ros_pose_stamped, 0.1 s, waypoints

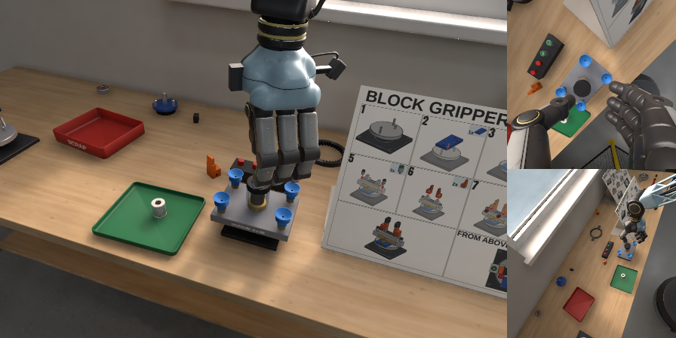R 682 -15 184, 0 0 -100, -81 -58 0, 56, tips 0 -41 176, 30 38 178, 0 38 178, -30 38 178. Camera 283 -93 473, 77 19 -61, 29 -96 6
pose: {position: {x: 0.6821, y: -0.0147, z: 0.1836}, orientation: {x: -0.889, y: 0.458, z: 0.000, w: 0.000}}
gripper: {position: 0.0557}
thumb: {thumb_x: 0.0000, thumb_y: -0.0406, thumb_z: 0.1757}
index: {index_x: 0.0303, index_y: 0.0384, index_z: 0.1781}
middle: {middle_x: 0.0000, middle_y: 0.0384, middle_z: 0.1781}
ring: {ring_x: -0.0303, ring_y: 0.0384, ring_z: 0.1781}

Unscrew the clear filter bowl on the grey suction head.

pose: {position: {x: 0.6832, y: -0.0118, z: 0.1744}, orientation: {x: -0.777, y: 0.629, z: 0.000, w: 0.000}}
gripper: {position: 0.0565}
thumb: {thumb_x: 0.0000, thumb_y: -0.0405, thumb_z: 0.1758}
index: {index_x: 0.0303, index_y: 0.0388, index_z: 0.1781}
middle: {middle_x: 0.0000, middle_y: 0.0388, middle_z: 0.1781}
ring: {ring_x: -0.0303, ring_y: 0.0388, ring_z: 0.1781}
